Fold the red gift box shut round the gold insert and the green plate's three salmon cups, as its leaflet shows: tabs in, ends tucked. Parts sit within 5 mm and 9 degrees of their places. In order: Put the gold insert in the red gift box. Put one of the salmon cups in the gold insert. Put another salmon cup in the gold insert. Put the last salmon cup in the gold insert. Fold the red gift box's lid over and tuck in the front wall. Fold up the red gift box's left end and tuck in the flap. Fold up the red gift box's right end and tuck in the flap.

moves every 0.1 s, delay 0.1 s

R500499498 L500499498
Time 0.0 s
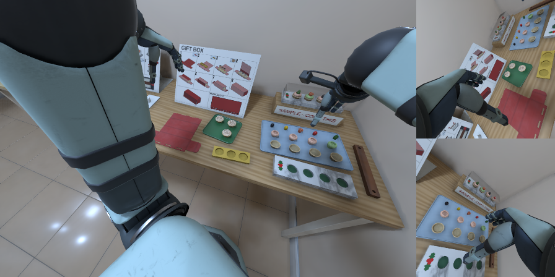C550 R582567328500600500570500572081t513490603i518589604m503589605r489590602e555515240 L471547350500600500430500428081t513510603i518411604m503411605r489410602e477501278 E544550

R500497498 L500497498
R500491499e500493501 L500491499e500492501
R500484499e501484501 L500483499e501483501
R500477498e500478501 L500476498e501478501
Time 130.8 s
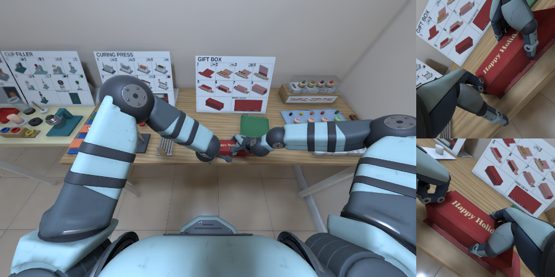C555 R530645339469595500502501600060t511505604i517578606m502576606r488576603e598559293 L503645333500600501495501400042t513511603i517466553m504446602r492469550e462543302 E500554

Rr500501500 Li502496504
Rt501500500i500501501m500501500r500502500 Li500497502
Rm500501500r500502500 Li498498499
Rt501497500i501502500m500504500r500505500 Li497501497
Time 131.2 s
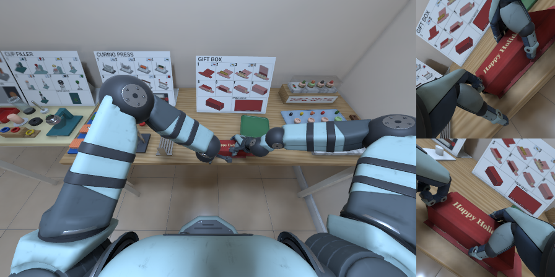C555 R529645339468595501503500600066t510501604i517582606m502577606r488578603e598560293 L503645333500600501494501400044t513511603i519463556m504445603r492469550e463543302 E500554

Rt502494500i501504499m500508500r501508500 Li497503496
Rt503489499i501506498m501510499r501508500 Li496504496
Ri501506498r501507499 Li496504496
Rt501497500i500503499m501503500 Li498504498
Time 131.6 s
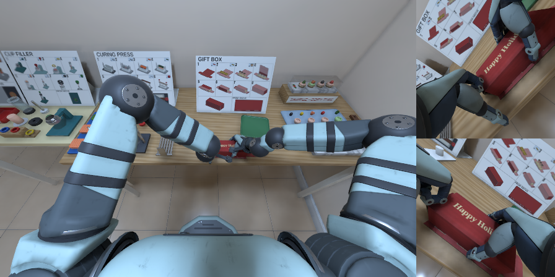C555 R529645339468595501502500600081t512493603i517587605m503586605r489587603e598560293 L503645333500600501494501400042t513511603i515466552m504447602r492469550e463543302 E500554

Li502502501
Rt500502501m500498500 Li504498504
Rr500499500 Li504495503
R504499499502501500500m500498500r500498500 Li504494503
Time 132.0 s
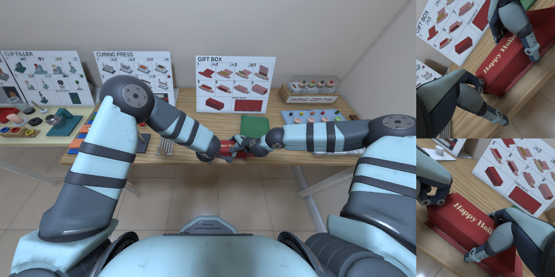C555 R529645339468595501502500600081t512492604i517589604m503587605r489589602e598560293 L503645333500600500494500400041t513511603i517467552m504446602r492469550e463543302 E500554

R512498498505502502500r500497500 Li503494502
R518498496508502504500 Li501495503
R519498495510501504500 Li499497504
R515499495513501503500 Li497501504
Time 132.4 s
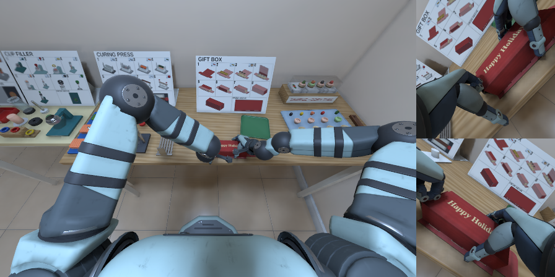C555 R534644339466594507504494600081t512493604i517589604m503586605r489586602e604562289 L503645333500600501494501400044t513511603i520462553m504446602r492469550e463543302 E500554

R508500496516501502500i500499500 Li497503502
R503501497518500500500i500498501 Li496505499
R502501498518500499500i500498501e507535490 Li496506498
R503500498515501499500i500498501 Li497505496
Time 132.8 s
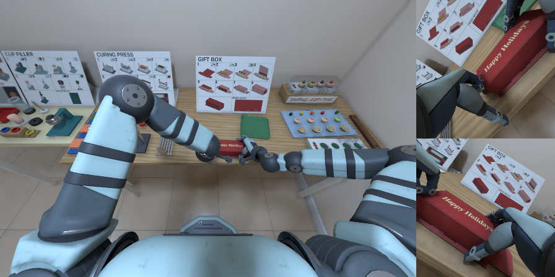C555 R538644338464589528505472596081t512493604i517588605m503586605r489586602e612572280 L503645333500600501494501400043t513511603i517464556m504447602r492469550e462543302 E500554

R503499498509501499500 Li500503494
Li504499494
Li504497499
Li504494503
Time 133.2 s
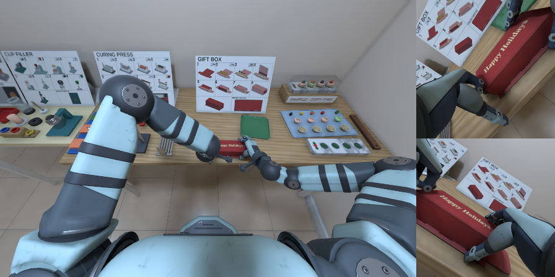C555 R539644338465585540506460591081t513493604i517586605m503586605r489586602e613580279 L503645333500600500494500400041t513511603i517468549m504447602r492469550e462543302 E500554

Li503494503
Li501495503
R498500500 Li499497505
R497500500 Li497500507
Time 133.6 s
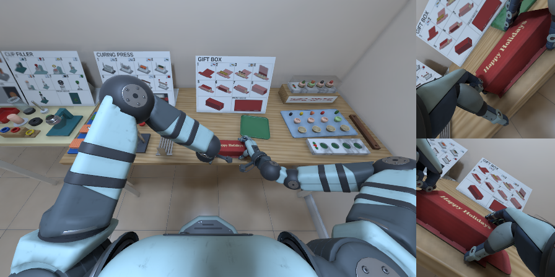C554 R539644338465585540506459591081t512493604i517586605m503586605r489586602e613580279 L503645333500600501494501400044t513511603i520462551m504447602r492469550e462543303 E500554

R498500500
Li497502504
Rt500501500 Li497504501
Rt500503501m500499500r500499500 Li498505497
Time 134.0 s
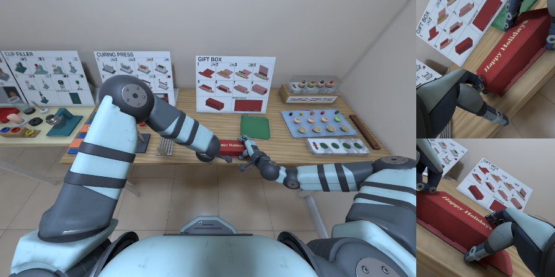C554 R539644338465585540506459591081t512493604i517586605m503586605r489586602e613580279 L503645333500600501494501400043t513511603i516464557m505447602r492469550e463543303 E500554

Rt500506501i500497500m500495500r500495500 Li500503494
Rt500510500i500493500m500492500r500492500 Li503500492
R499500499t500512500i500501500m500490500r500490500 Li504499493
Rt500510500i500504500m500489500r500489500 Li504497497
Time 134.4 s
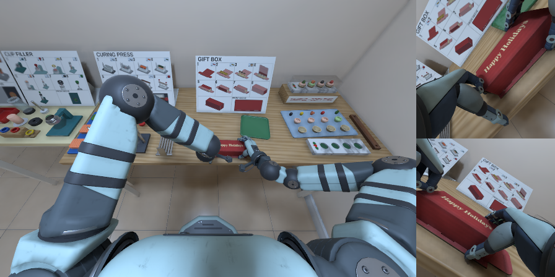C555 R539644338465585540506460591072t513497604i517583605m503580605r489580602e613580279 L503645333500600500494501400041t513511603i517467551m505447602r492469550e462543302 E500554

Rt500514502i500491502m500497500r500499500 Li503496501
R499501499t501532500i500479502m500493500r501496500 Li501496504
Rt502548493i499472500m501489499r501494500 Li498498505
Ri499475500m501488499 Li497500507
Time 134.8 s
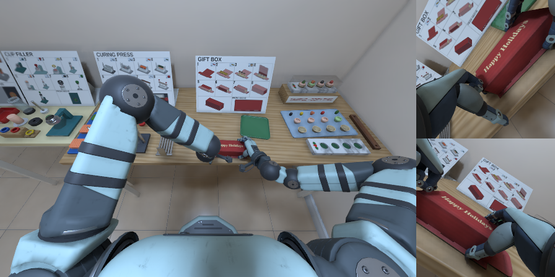C554 R539644338465585540506460591070t514498605i518582606m503579605r489579602e613580279 L503645333500600500494500400043t513511603i520463551m504447602r492469550e462543303 E500554

Li497499507
Rr501493501 Li498499507
Rt501546492 Li498500505
Li499502502
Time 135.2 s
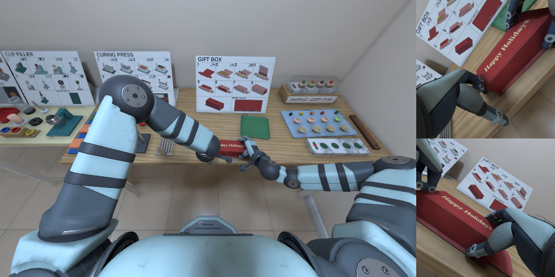C554 R539644338465585539506460592068t514499605i517581606m503578605r489578602e613580279 L503645333500600501494501400043t513511603i516464557m505447602r492469550e462543303 E500554

Li501503496
L501502500i503501492
L502502499i503500492
L503501498i504499493
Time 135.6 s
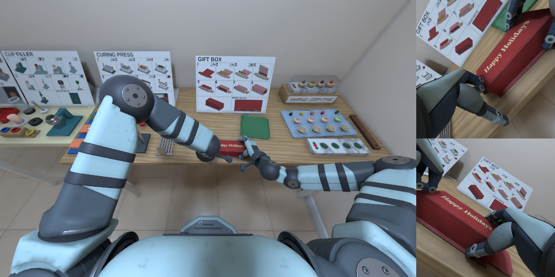C555 R539644338465585539506460592068t514499605i518581606m503578605r490578602e613580279 L504645333500600501494501400042t513511603i517466555m504447602r492469550e462543302 E500554

L504501498i503498496
L504500498i501498500
L504500498i498498505
Li497500507
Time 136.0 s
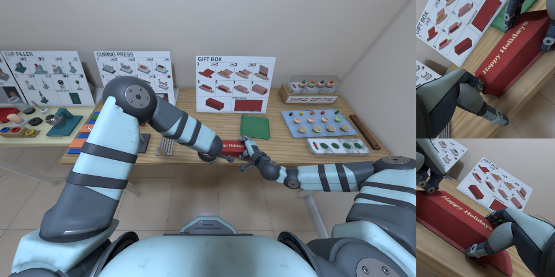C555 R539644338465585539506460591068t514499605i517581606m503578605r490578602e613580279 L505645333500600500494500400043t513511603i520464549m504446602r492469550e464543302 E500554

Li497500507
Li498499508
Li498499507
L500501500i499500504
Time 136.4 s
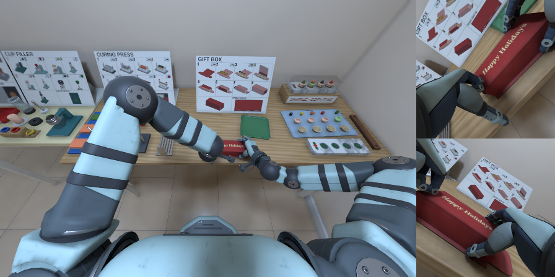C555 R539644338465585539506460591068t513499605i517581606m503578605r490578602e613580279 L505645333500600500494500400043t513511603i517464556m504446603r492469550e464543302 E500554

L497500500i500501498
L492497500i502501493
L487490500499500497500
Rt500545492m500488499r500495500 L484484501499500493500
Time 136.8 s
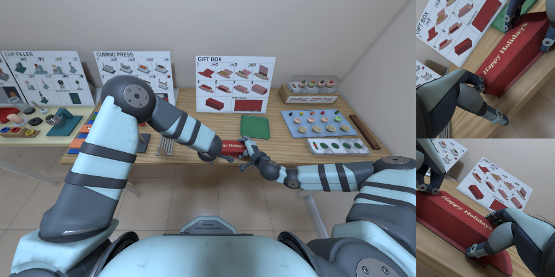C555 R539644338465585539506460591068t514499605i518581606m503578605r490578602e613580279 L503644333500600500494500400042t513511603i517465554m504447602r492469550e460541302 E500554

R498501500501500500500 L488487500500500494500i500500499
L495494500
hold
hold
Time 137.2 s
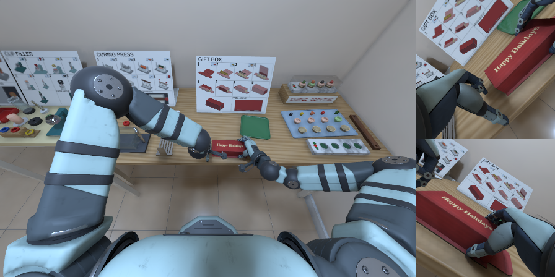C555 R539644338465585540506460591067t513499605i517581606m503578605r489578602e613580279 L500640333507600500494500400042t513511603i517465552m505447602r492469550e455539302 E500554

hold
hold
L498500499
Le496504502
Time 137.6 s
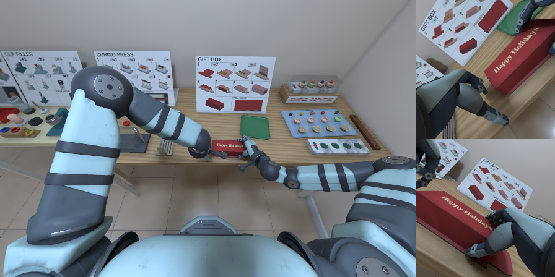C555 R538644338465585539506460591067t513499605i517581606m503578605r489578602e613580279 L500640333507600500494500400042t513511603i517465552m505447602r492469550e454539302 E500554

hold
hold
hold
Rt500537496i500481501m501491500 L499484500500500497500
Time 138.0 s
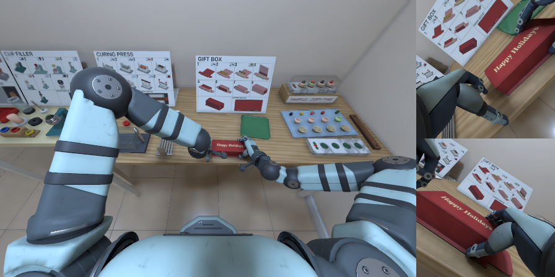C555 R538643338465585539506460591067t513499605i517581606m503578605r489578602e613580279 L500640333507600499494500400042t513511603i517465552m505447602r492469550e453540302 E500554

Rt499514501i500493501m500496500r500498500 L500469500500500493500
Rt500499500i499500500m500501500r500501500 L508466499499500488500
R500499500i500501500 L515473498499500485500
R500485500t500499500i500501500m500501500r500501500 L512484498499500489500
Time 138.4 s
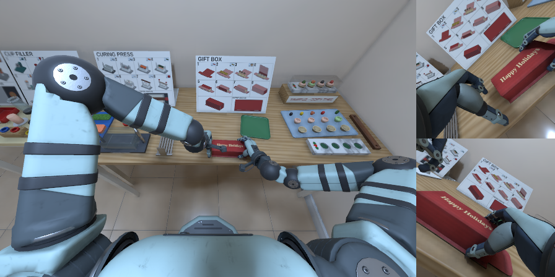C555 R539644338465585540506460591070t513498605i517582606m503579605r489578602e613580279 L503629333519598499494500400042t513511603i517465552m505447602r492469550e446534299 E500554

R501470500501498500500m500501500r500502500
R505463500503490498500t500498500i500502500m500503500r500503500
R511468498504480495500i500502500m500504500r500504500e521480462
R516479498504472493500t500498500e520488459
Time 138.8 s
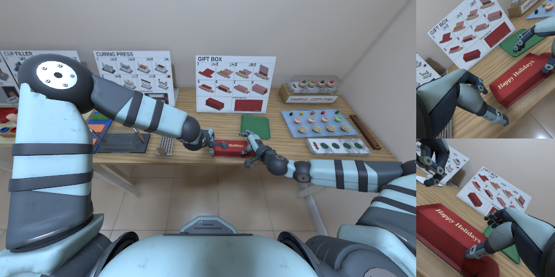C555 R541631338462585537491457590075t513495605i518584606m503582605r489582602e620571268 L505626333526597498494500400042t513511603i517465552m505447602r492469550e443533299 E500554

R519490500504468493500t500498500i500501500m500505500r500506500
R519496500505467493500i500501500
R518498500505467493500t499498500i500501500r500503500
R518497499505467493500i500501500
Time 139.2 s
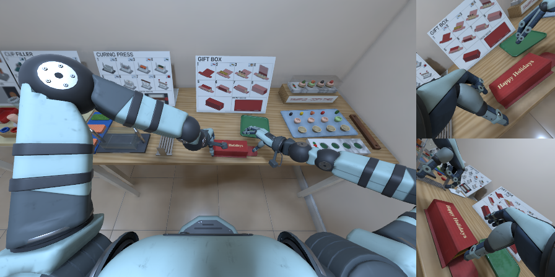C555 R548628338457587526453454575080t513494605i518586605m503586605r489587602e623569259 L505627333526597498494500400042t513511603i517465552m505447602r492469550e442533299 E500554

R517496498505467493500 L499499499
R517497498505466492500
R517497499505466492500
R517496499505467493500
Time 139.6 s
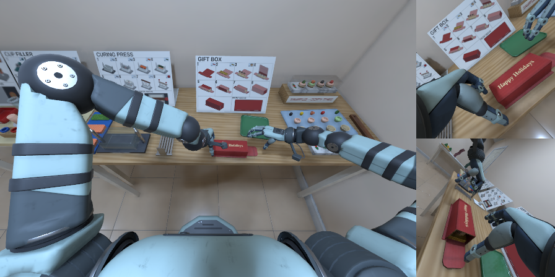C555 R557627337459590510416458534081t512492604i518586605m503587605r489587602e620564266 L505626333526597498494500400042t513511603i517465552m505447602r492469550e442533299 E500554

R515497499505469494500
R509497499503480496500
hold
hold
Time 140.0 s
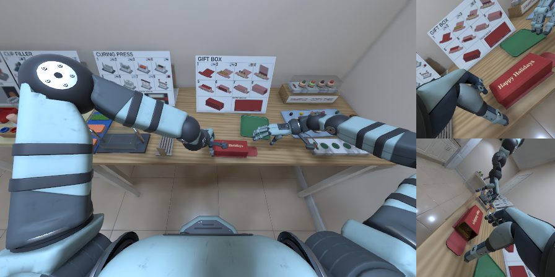C555 R562627336462593502408462506081t512493604i518586605m503587605r489587602e615559273 L505626333526597498494499400042t513511603i517465552m505447602r492469550e443533298 E500554

Rt500499500
hold
hold
Li500502503
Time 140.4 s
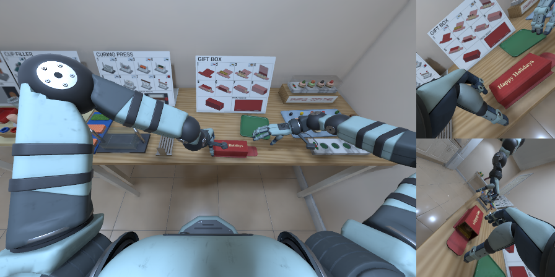C555 R562627337462593502408462506081t512492604i518586605m503587605r489587602e615559274 L505626333526597498494500400042t513511603i517465552m505447602r492469550e442533298 E500554

Li500505522m500495502r500501504
Li500490545m499483504r500501523
Li501456549m499474504r499483546
Li500447530m499472501r498453547
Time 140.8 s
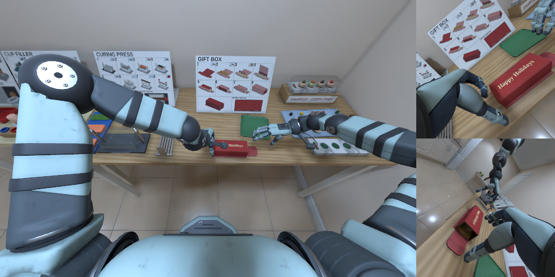C555 R562627336462593502408462506081t512492604i518586605m503587605r489587602e615559274 L505626333526597498494500400054t513511603i517456599m504431606r491470574e443533298 E500554

Li500458506m499479499r498442528
Li500479496r499462508
Lr500483499
Lr500492498
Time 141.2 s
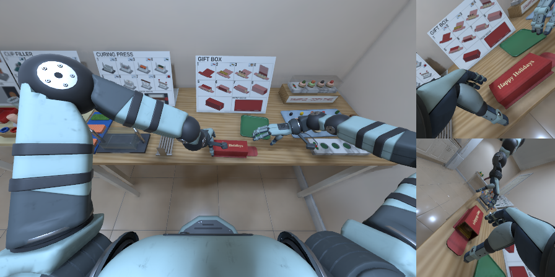C555 R562627336462593502408462506081t512492604i518586605m503587605r489587602e615559274 L505626333526597498494500400081t513511603i517413604m503410606r490416603e442533298 E500554

Lr500494499
hold
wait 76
Rm500499500
Ri498502499m500488499r500494501
